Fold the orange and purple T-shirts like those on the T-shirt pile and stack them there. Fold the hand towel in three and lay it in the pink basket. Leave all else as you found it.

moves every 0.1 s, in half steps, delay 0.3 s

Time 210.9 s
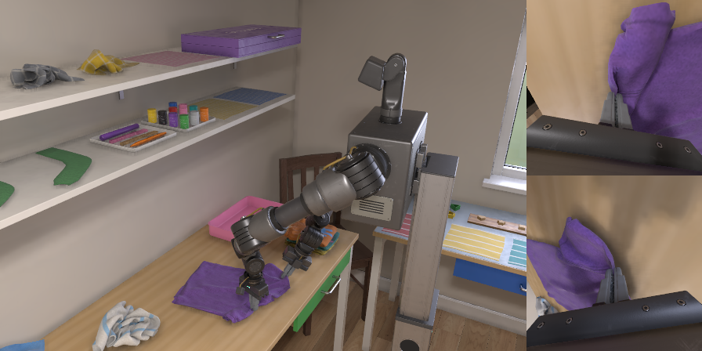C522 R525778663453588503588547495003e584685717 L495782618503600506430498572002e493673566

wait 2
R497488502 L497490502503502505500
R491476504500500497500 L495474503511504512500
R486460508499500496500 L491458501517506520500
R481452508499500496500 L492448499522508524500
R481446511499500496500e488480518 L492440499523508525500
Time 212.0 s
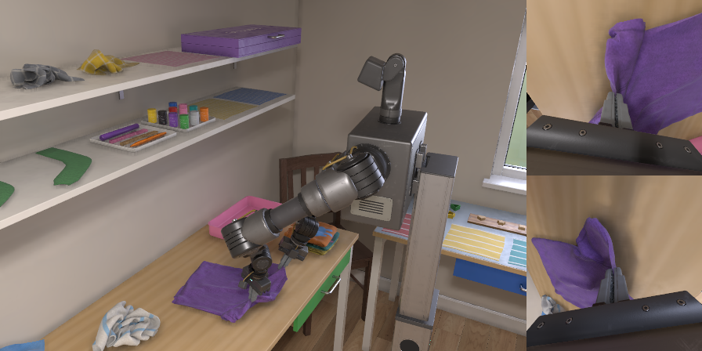C522 R520766666456590502590544495003e582681721 L493768618483595525439470573002e485667550

R456428524503500510500 L460424519515502514500
R450424523502500513500 L453422524511500509500
R450422523500500514500 L447420525511500509500
R453420526500500514500e489462525 L445418527513500508500e479452488
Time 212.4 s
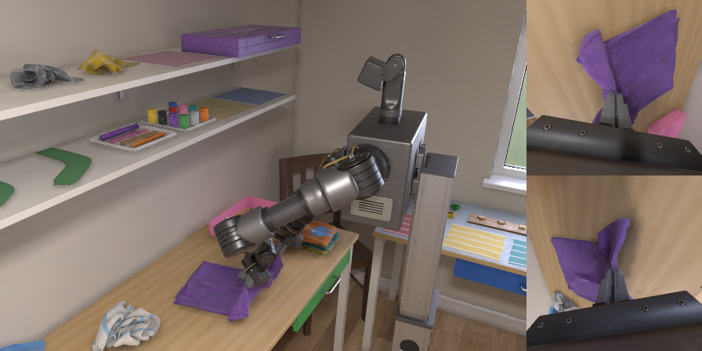C522 R513752670453588503588547496003e580676725 L487753621472588537447453571002e481660542

R453416531500500514500e488458528 L445416527514500510500e480450489
R452414532500500514500e489458525 L448416527513500511500
R448418534502500516500e490460524 L449418529511500509500
R444420535502500516500 L446422528511500509500
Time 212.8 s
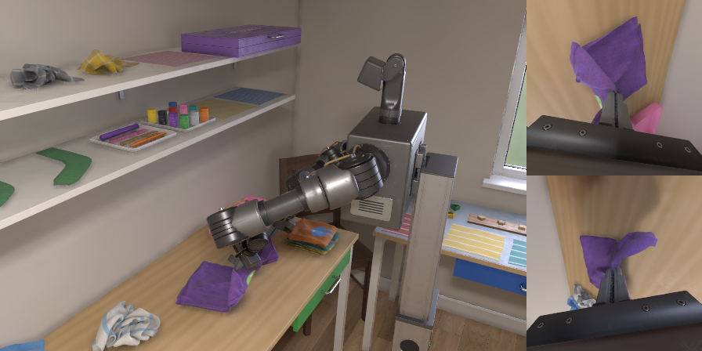C522 R503736675444583503583556496003e578669730 L476736626466583545450444566002e477650540

R442424532500500517500 L441426527514500510500
R439426531500500517500 L439428528514500510500
R439430531502500516500 L440428530513500511500
R440430533502500516500 L440426530513500511500
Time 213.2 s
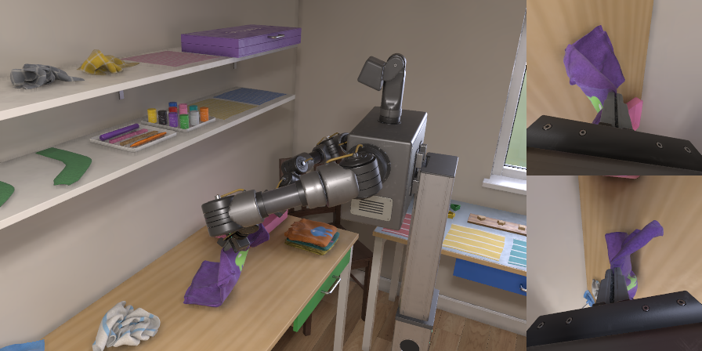C522 R492719682435576503576565496003e576661734 L465720632461576551454435561002e474642538

R443430533500500517500 L440426530514500510500e493468497
R444426532500500517500 L440424533514500510500e493466500
R444420532500500517500 L441424535513500511500e492468503
R443420531501500519500 L440424533514500512500e495476503
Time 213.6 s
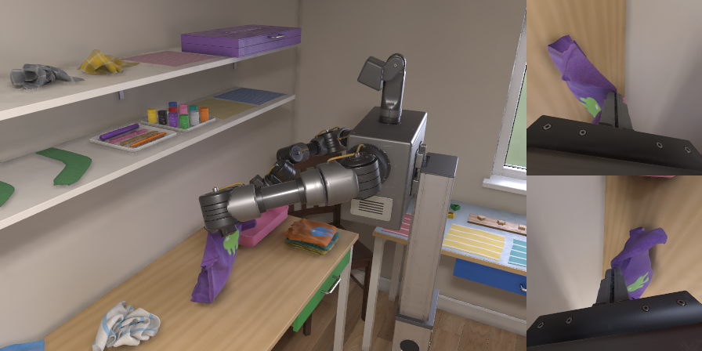C522 R480705689427569504568573497003e574655737 L453705638456569558458427555002e472636537

R440420530501500519500 L438424530516500513500e496478498
R440420533502502520500 L436426528518500512500e497482500
R443424531501500522500 L440430526516500513500e498486504
R453436526501500519500 L450438523515500511500e498490501
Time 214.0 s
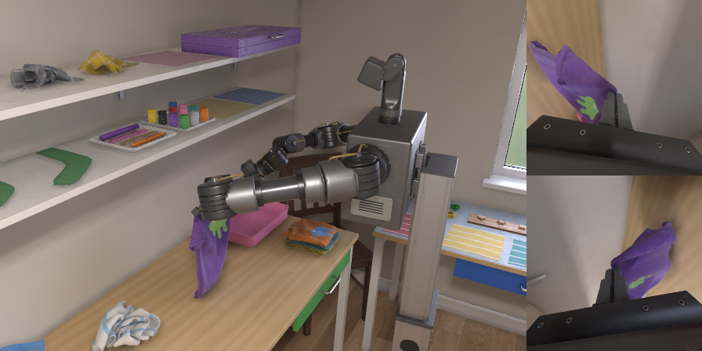C522 R468689696419559504559581497003e572649738 L440690645451559564464419547002e471630538

R465450520500500514500 L464446518513500511500e498488501
R480472509500500510500 L480468509e500496503
R494490502501500504500
R502500499 L502500499
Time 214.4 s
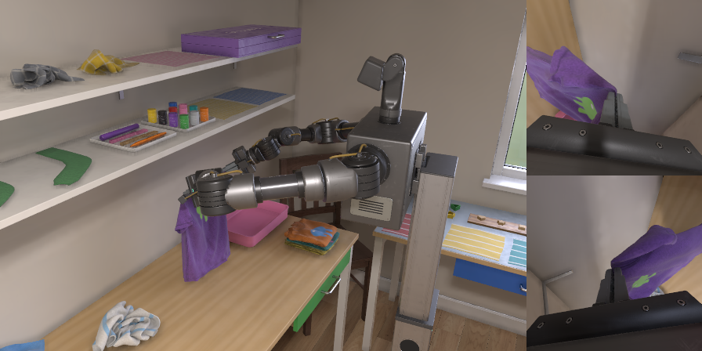C522 R458676701413549505549587498003e570646739 L430677649447548570471412539002e471627538

hold
hold
hold
hold
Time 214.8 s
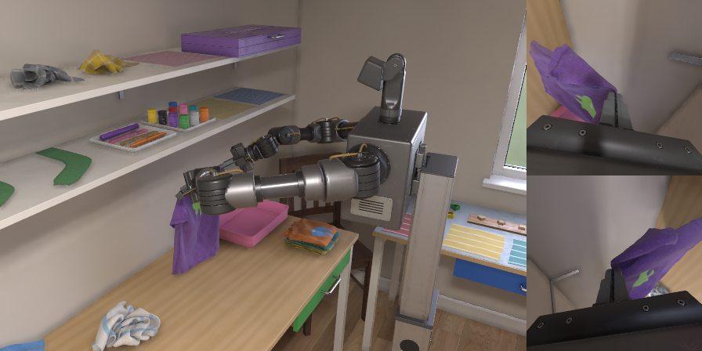C522 R457675701412547505547588498003e570646739 L429676650447547570472412538002e471627538

hold
hold
hold
hold
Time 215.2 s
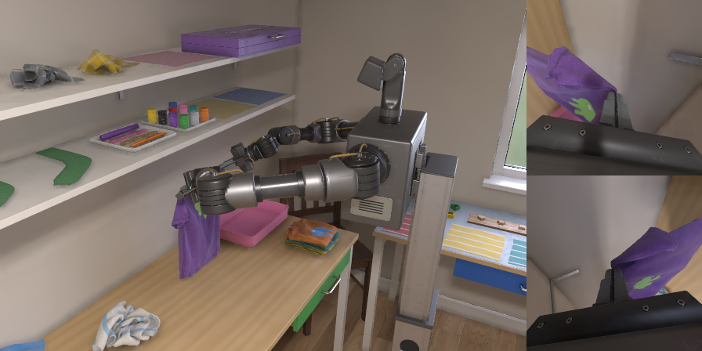C522 R457675701412547505547588498003e570646739 L429676650447547570472412538002e471627538

hold
hold
hold
hold
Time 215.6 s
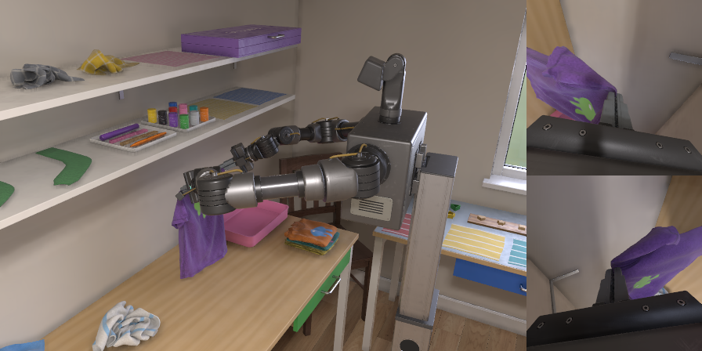C522 R457675701412547505547588498003e570646739 L429676650447547570472412538002e471627538

hold
hold
hold
hold
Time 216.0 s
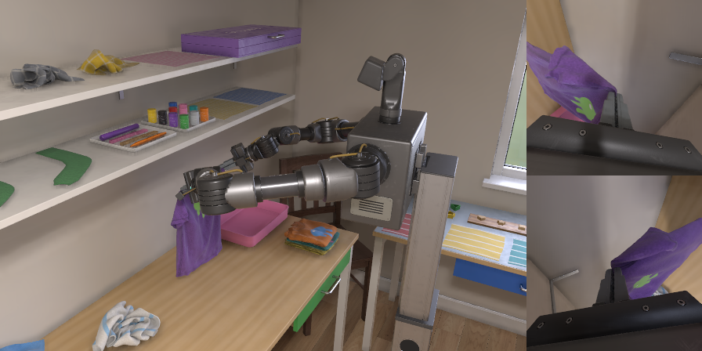C522 R457675701412547505547588498003e570646739 L429676650447547570472412538002e471627538

hold
hold
hold
hold
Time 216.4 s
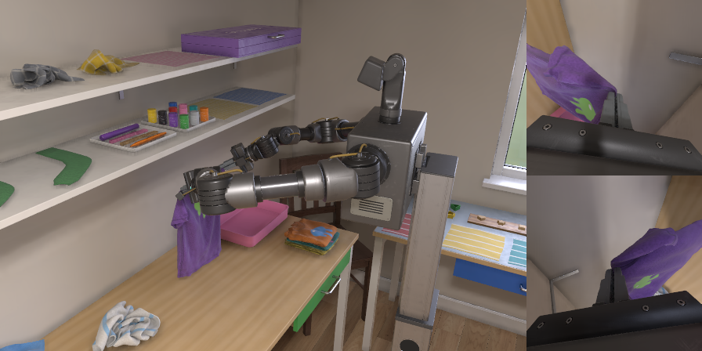C522 R457675701412547505547588498003e570646739 L429676650447547570472412538002e471627538

hold
hold
hold
hold
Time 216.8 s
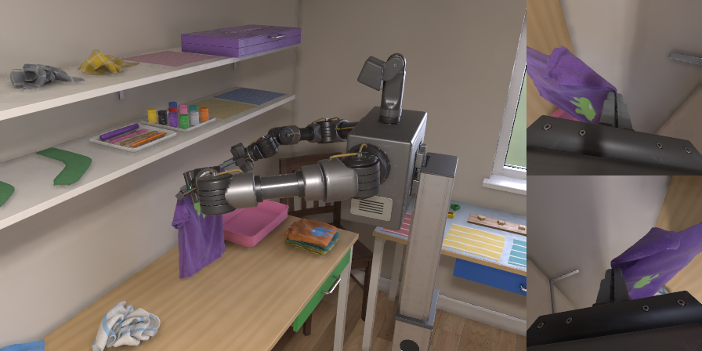C522 R457675701412547505547588498003e570646739 L429676650447547570472412538002e471627538

hold
hold
hold
hold
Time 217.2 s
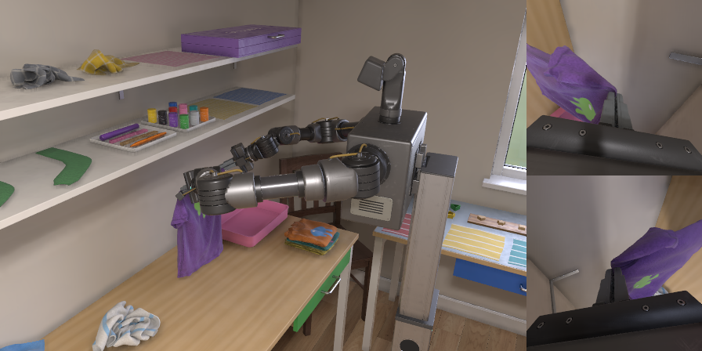C522 R457675701412547505547588498003e570646739 L429676650447547570472412538002e471627538

hold
hold
hold
hold
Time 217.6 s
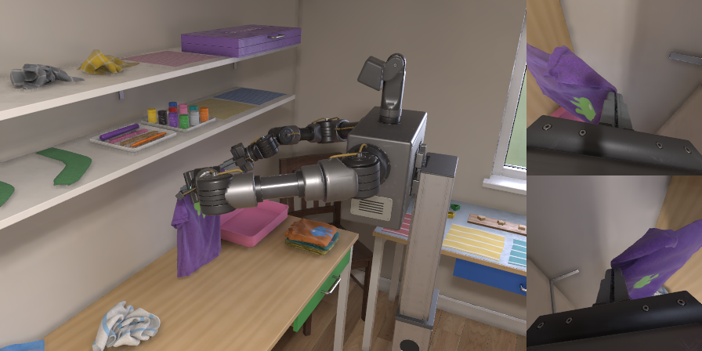C522 R457675701412547505547588498003e570646739 L429676650447547570472412538002e471627538

hold
hold
hold
hold
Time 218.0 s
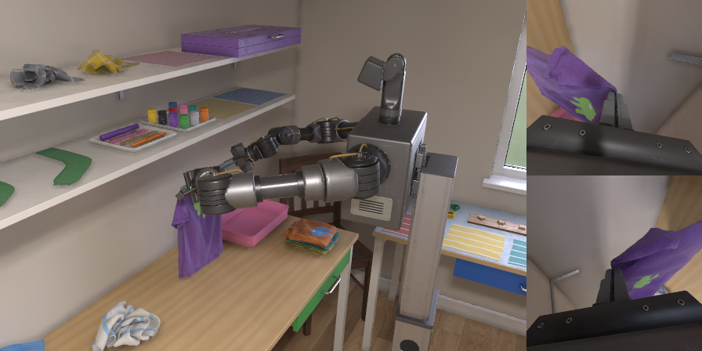C522 R457675701412547505547588498003e570646739 L429676650447547570472412538002e471627538

hold
hold
hold
hold
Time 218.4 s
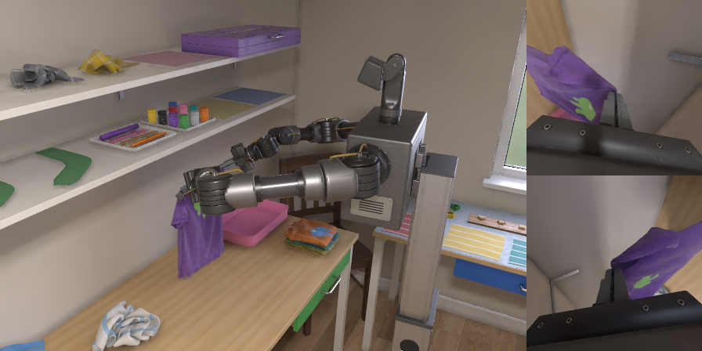C522 R457675701412547505547588498003e570646739 L429676650447547570472412538002e471627538

hold
hold
hold
hold
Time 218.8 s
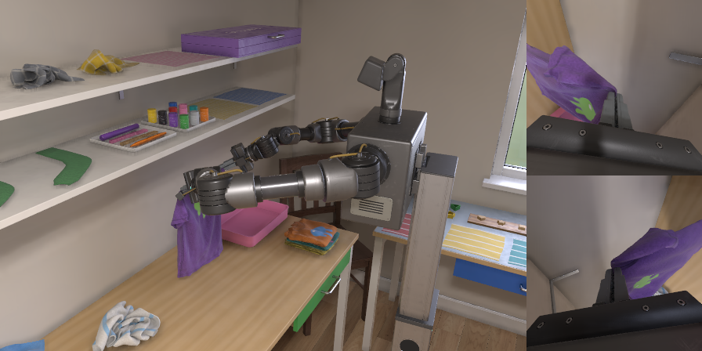C522 R457675701412547505547588498003e570646739 L429676650447547570472412538002e471627538

hold
R486502508500500503500 L486502508504500502500
R470504516500500507500 L470506516505500504500
R453510524500500510500 L453512526509500506500
R444516528501500512500 L443514531510500507500
R442524529501500512500e478512479 L444522528509500506500e505526538
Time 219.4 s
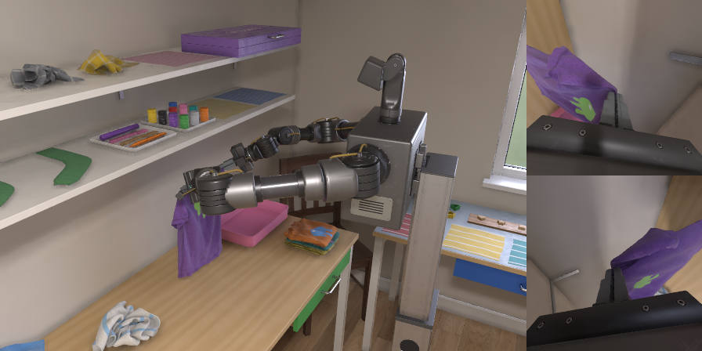C522 R456675702411546505546589498003e570646738 L427676651447546571472411537002e471629540

R450532526 L452528522506500505500e505522541
R469542515500500500500 L471542511500498500500
R491554504500500493500 L494552502495498496500
R512560496499500488500 L517554493491500494500
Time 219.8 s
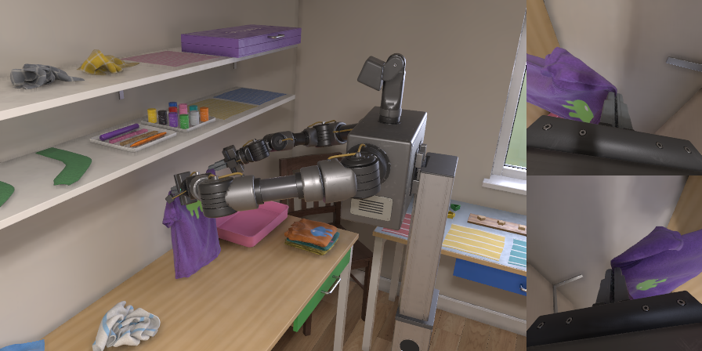C522 R444679708408540505540592498003e565649734 L416680656445540573476408532002e472634548

R528560488500500486500 L530558484488500494500
R538554478501500487500 L540556477489500491500
R542548473499500488500 L543554474490500493500
R547546474499500488500 L545552470490500493500
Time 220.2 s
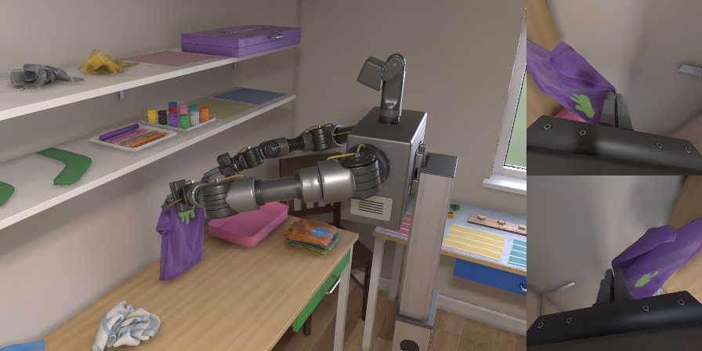C522 R443690709411545504545589498003e564652732 L416690657446544572473410535002e473638550

R551546476499500488500 L546550472490500493500
R554550476499500488500 L550548474491500491500e503510483
R553550475499500488500 L551550476490500493500e502508486
R550550474501500487500 L553548477490500493500
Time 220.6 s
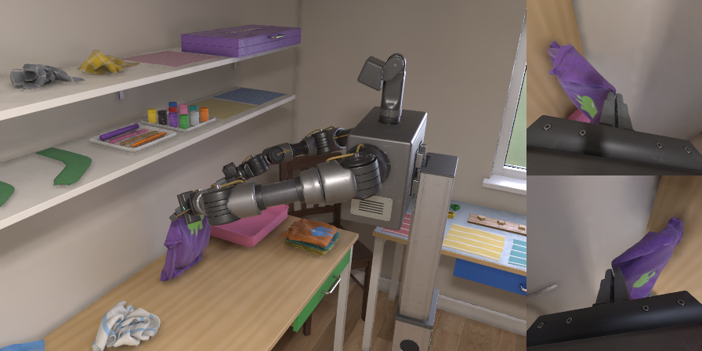C522 R452700704415552504552585498003e569656732 L425701651449553568469415542002e474641546

R547548474501500487500 L553548477490500493500
R549548475499500488500 L551550476493500493500
R548550478499500488500e514514500 L550554474493500493500
R549552475499500488500e514514500 L549552475491500494500
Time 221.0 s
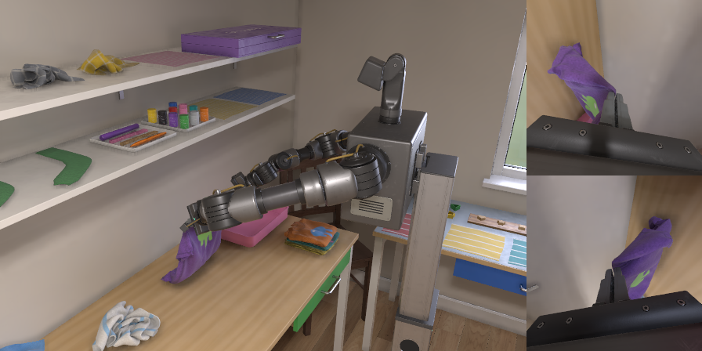C522 R463711698420559504559580497003e572660733 L435711646451560564464420548002e474644543

R549550472500500490500e515518497 L549550480491500494500
R549550472499500491500e517522496 L548552478491500494500
R550550474500500490500 L549554475493500493500
R549550472499500488500 L548552471493500493500
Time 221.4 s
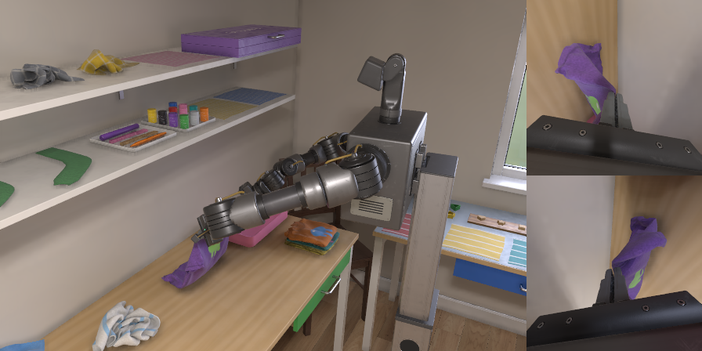C522 R472721693425565504565576497003e576664732 L445722641454565560461424552002e476648541

R549552472499500488500 L548550471493500493500
R546552472499500491500 L548552471491500494500e509518496
R546552472500500490500 L549552472491500494500
R546552472499500488500 L551550476491502494500
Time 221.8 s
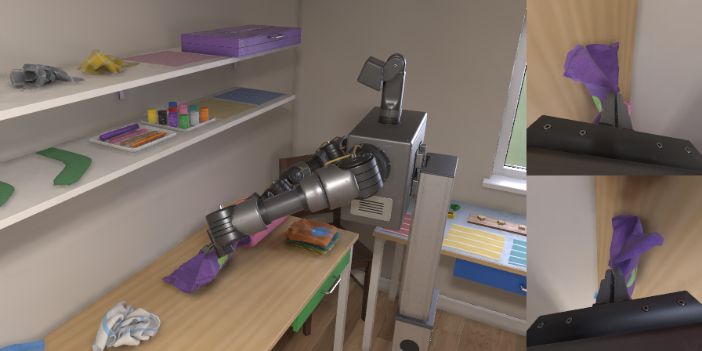C522 R482731688429571504571571497003e579668731 L455733636457571557457429556002e478654539

R548554471499500488500 L553552477491500494500
R549554472499500488500 L550552474493500493500
R549552472500500490500 L549550472493500493500
R547554474500500490500 L546548472490500493500
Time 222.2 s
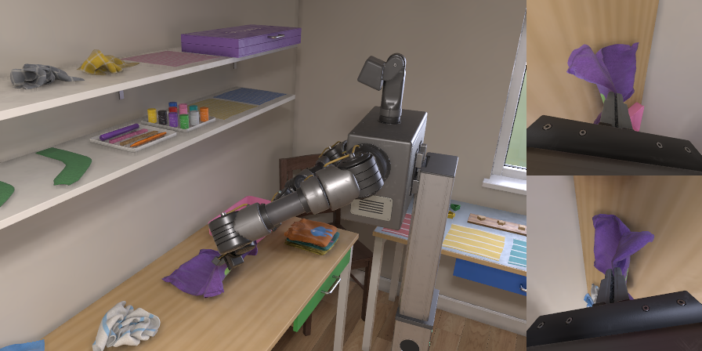C522 R492742682435576503576565496003e582673728 L465743631460576552455434560002e481658538

R546554475499500488500 L546548475490500493500e511520505
R547554476499500488500 L544550476491500494500e512522506
R549554475499500488500 L547554474491500494500e515526504
R549552475499500488500 L549552472491500494500e518528504
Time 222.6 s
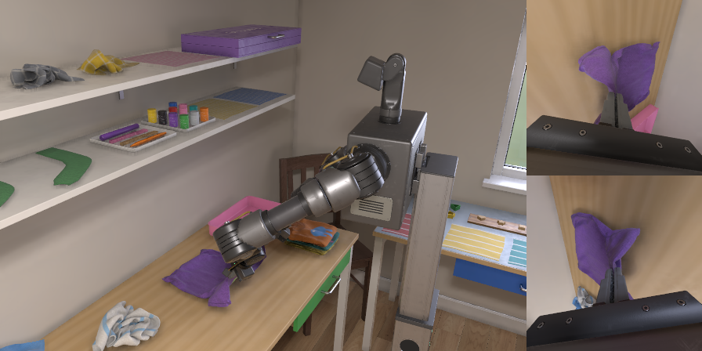C522 R502753677441580503580560496003e584679725 L475754625464580547451441564002e483664538

R550548477499500488500 L549550472491500491500
R551546476499500488500 L550550474491500491500
R555544473499500488500e510518486 L555550473490500493500
R555542473499500488500e510516486 L554546472491500494500
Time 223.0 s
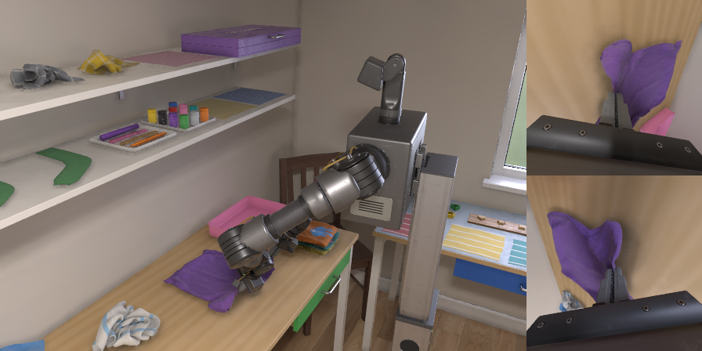C522 R511764672447585503585553496003e587683721 L485764620468585542449447568002e487669539

R554544476500500490500 L551542471491500494500
R548538478500500490500 L541534475493500493500
R538528481500500493500 L534524483494500495500
R522514489 L520512491
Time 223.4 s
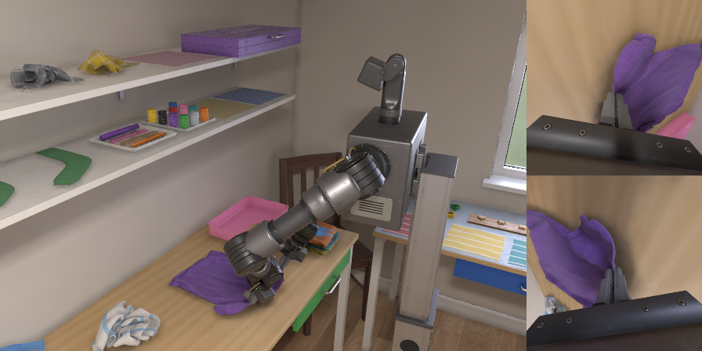C522 R522773667454589502589546495003e589687718 L495774614472589537447454571002e491675539

hold
hold
hold
hold
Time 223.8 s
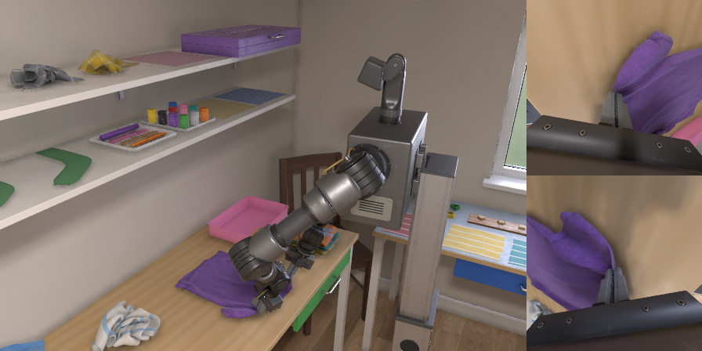C522 R529778663458591502590542495003e591689717 L501778611474591534445458572002e493677539

hold
R506494498501500494514 L504496495496500498515
R513488498500498490524 L506488491491502494525
R519476499501490484500 L510474486487508492500
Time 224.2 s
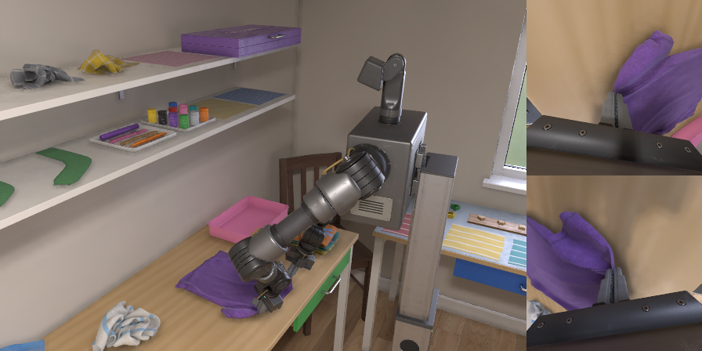C522 R529778664458591502590542495003e591689717 L501778611475591534445458572002e493677539

R520464503504480482506 L509462481483516493512
R517456507507472483500 L509458479482526496500e470462509
R517454510510466486500 L507456478484530499500e469458512
R516456513510462486500 L505458477484532499500
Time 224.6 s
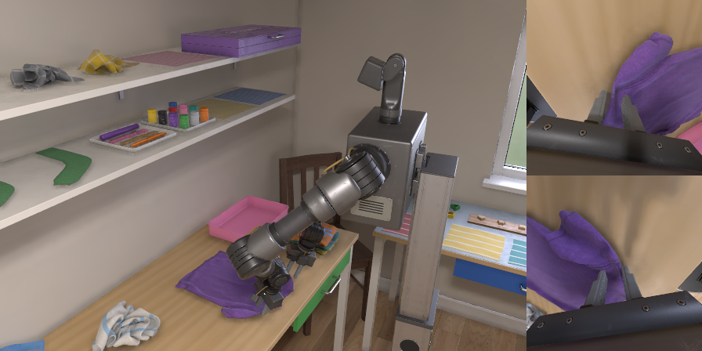C522 R532773663466594501594534502029e591688718 L503774608480594528448466578029e490674539

R517458510509462489503 L504458478484532499503
R517458507509464489500 L504460478484532499500
R516458506510462486500 L505460477484534499500
R513456505510462486500e442466505 L505458477486534500500
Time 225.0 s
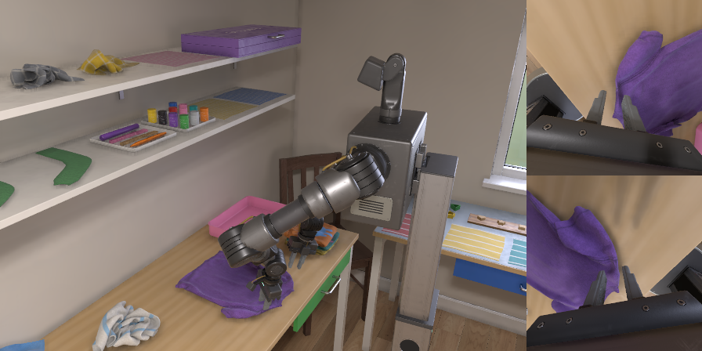C522 R536764665474597499593525527032e587684720 L504765604486597521466475591032e484666541

R512458504509464489500e431452507 L505456477487532499500
R516458501507464490500e433444509 L507456475487532499500
R517458500507462490505e440444508 L507458473489532498505
R520458501506460491500e445442509 L510460473492532499500
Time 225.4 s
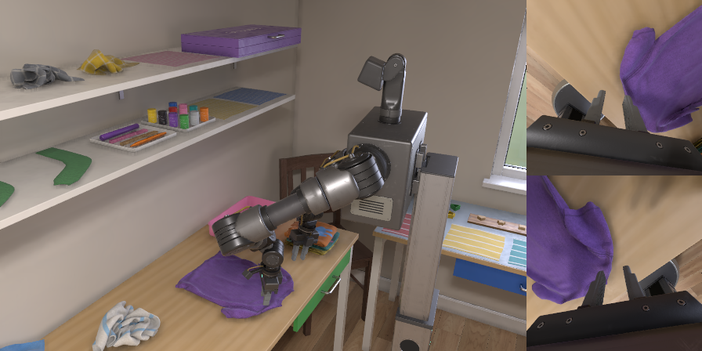C522 R539756666482598500584515552032e577677722 L505756599490598515489484598032e480658543

R519458499504460495500e447436511 L513462474494534499500
R518460497504460495500e447432511 L517464476494534499497
R518460497504460495497e447428505 L515462477494532499500
R517462500503460493500e451426503 L515462477496532501500
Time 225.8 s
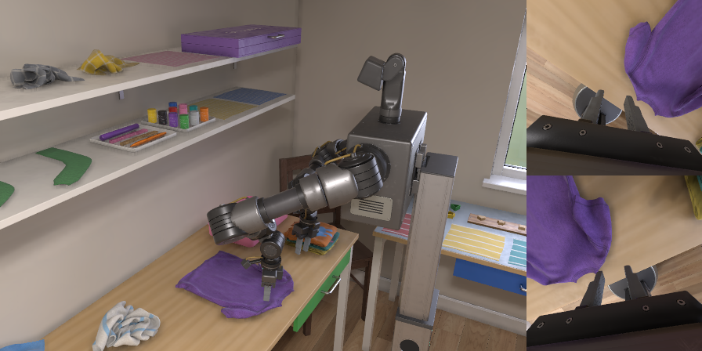C522 R543747666487599500567509573037e566665724 L507748594494599510512490599037e477651542

R518462502503460493500e455428502 L514462475496534501507
R518462502502462496500e460432499 L516462474494534499500
R519462499502462496507 L514460475494532499500
R520462498502460496500e475454496 L514460475494532499500
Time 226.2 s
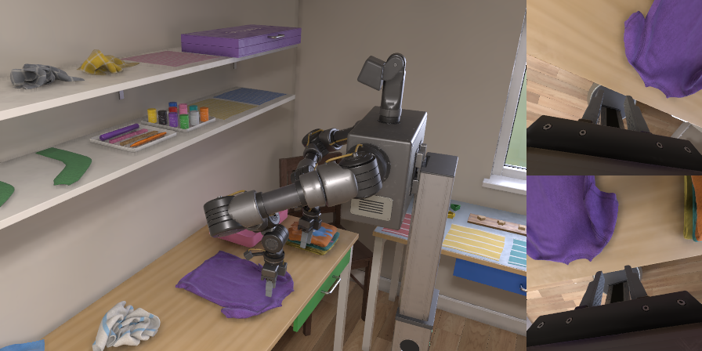C522 R546739666491600499544505590037e556651725 L510740589496600509535493593037e475645542

R520460498504460495500e469448490 L514460475494534499500
R520460501504462495500e470446489 L513460474494534499500
R519460499504462495500 L510460473494534499500
R518460497501462494500 L513458474494532499500
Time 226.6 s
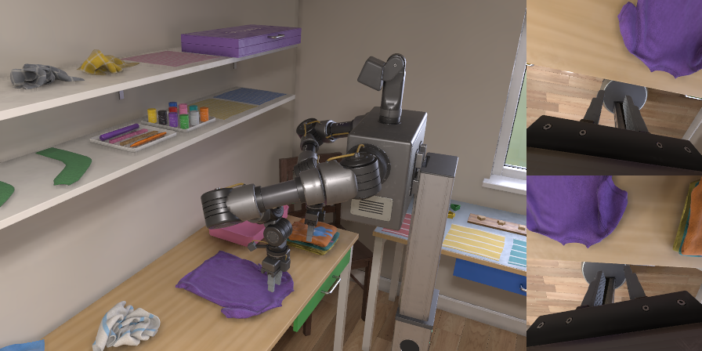C522 R550731666493600498518503598034e550640724 L513732584498600506556496583034e473638542

R518458497502460496500e479454488 L516456474494532499500
R519458499502460496500e473440480 L516458474496534501500
R520460498504462495500e474444477 L517462476496534498500e492456513
R516468498502468496500e486464483 L519470482498530497500e494412551
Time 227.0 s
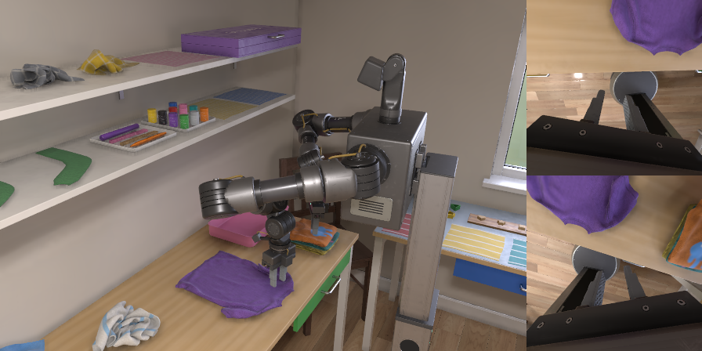C522 R554723666497600499491501600034e546631722 L515723578499600503574499568034e471631542

R512476499502476496500e490476490 L510476483497520500500e500374586
R507488503500486497500 L499484488497510502500e505402573
Le504456527
L500500500499500498500
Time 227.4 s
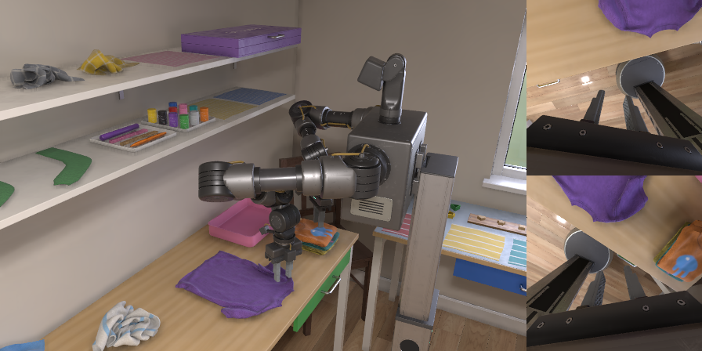C522 R557716665499600500468500595034e542623719 L519717574500600501586499551034e470615552

R499498496
hold
hold
hold
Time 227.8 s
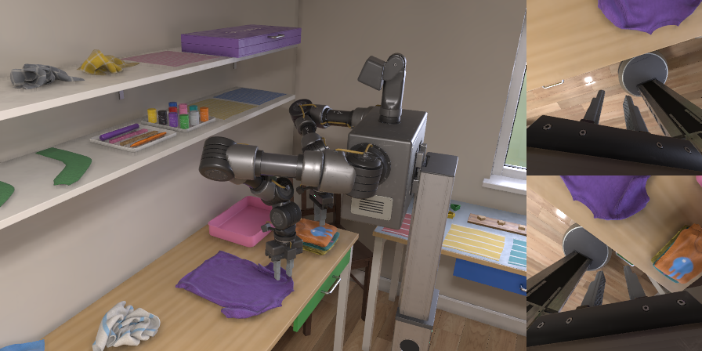C522 R557716666500600500466500594034e542622719 L518716573500600500587500550034e471610555

L501498504
R502502503 L501498504
hold
hold
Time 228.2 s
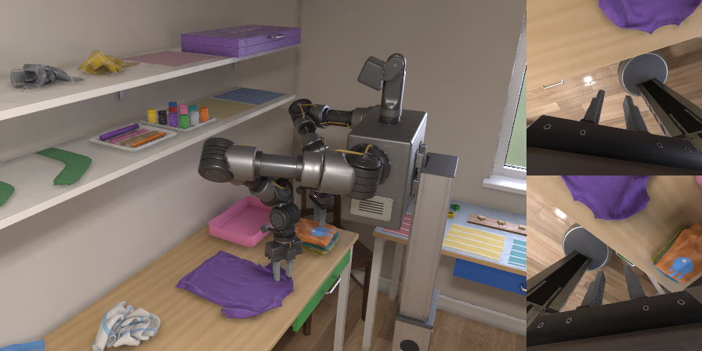C522 R557716666500600500466500594034e541622718 L518716573500600500587500550034e471610555

hold
hold
hold
B504500499
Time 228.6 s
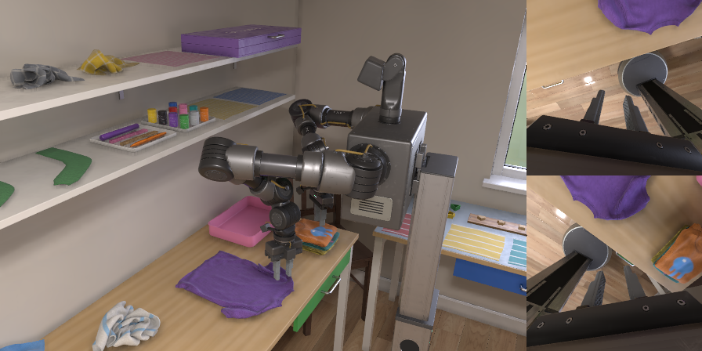C522 R558716666500600500466500594034e542622719 L518716574500600500587500550034e471610556

B515500498
B525500497
B527500497
B517500497
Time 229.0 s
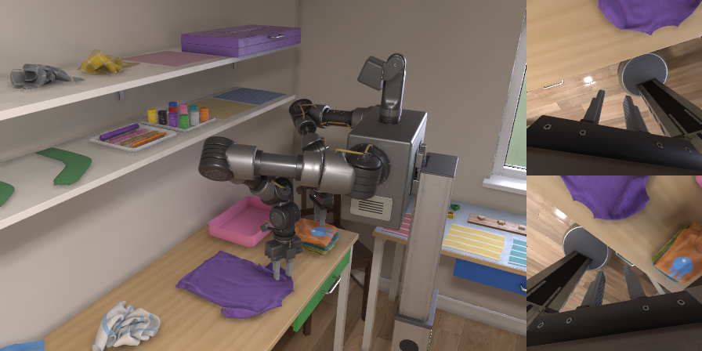C522 R557715666500600500466500594034e540622720 L517715574499600500587500550034e469610557

hold
B501500500
B501500500
B502500500
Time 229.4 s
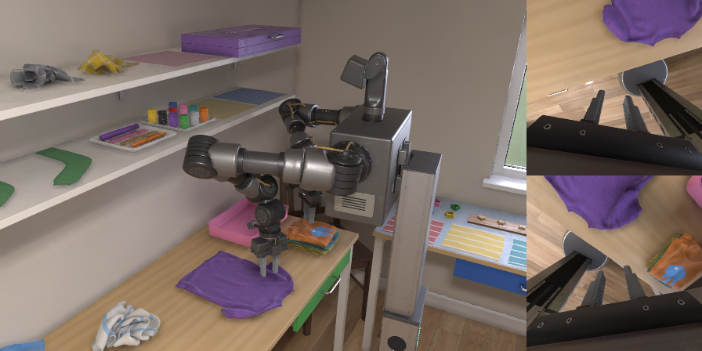C522 R547716671501600500467501594034e534622724 L506716580501600500587500549034e461610561

B504500499
B505500499
B506500499
B507500499
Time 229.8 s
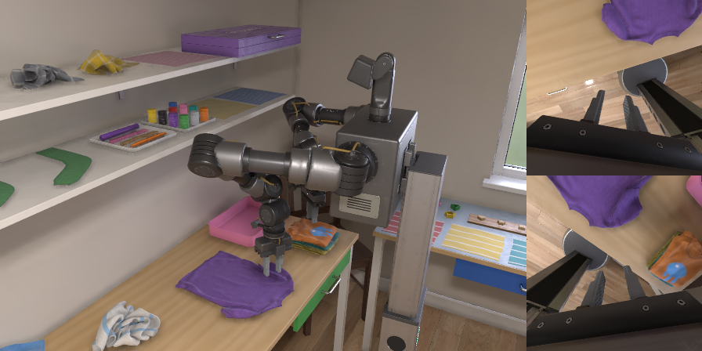C522 R550715670500600500467500594034e533622724 L509715578499600500587501549034e461610562

B507500499
B508500499
B508500499
B509500499
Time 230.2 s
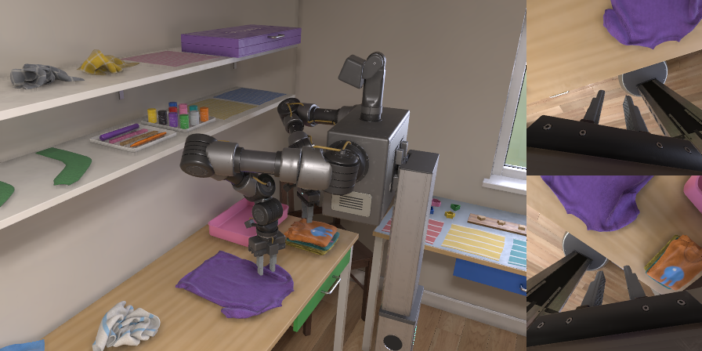C522 R546716672500600500467500594034e531622725 L505716581500600500587500549034e458610563

L497502502 B510500499
B511500499
B510500498
B510500498
